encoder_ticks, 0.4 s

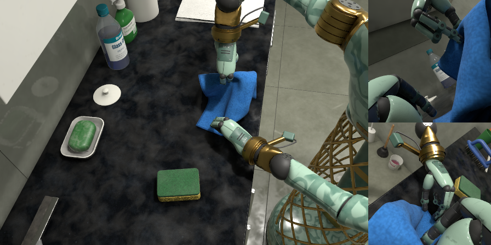R joints 110 97 87 126 -76 -84 -14, 280 -295 101, -18 -18 -97, 69 68 -26, 2, tips 11 24 105, 15 39 104, 5 38 53. L joints 65 -1 80 77 -50 7 -46, 350 -232 22, 0 -70 -72, -38 66 -64, 9, tips 13 -24 105, 12 -56 106, 5 -37 63. Torso joints 704. Camera 641 166 724, -26 -53 -81, -85 53 -7
3300,3152,3039,3480,1178,1093,1884,2,11,24,105,15,39,104,5,38,53,2791,2037,2959,2922,1483,2129,1525,9,13,-24,105,12,-56,106,5,-37,63,704

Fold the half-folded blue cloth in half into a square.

3269,3119,2995,3479,1139,1178,1902,0,13,34,103,16,30,101,5,37,53,2721,2083,3092,2879,1415,1993,1487,20,8,-13,105,12,-56,106,5,-37,62,704
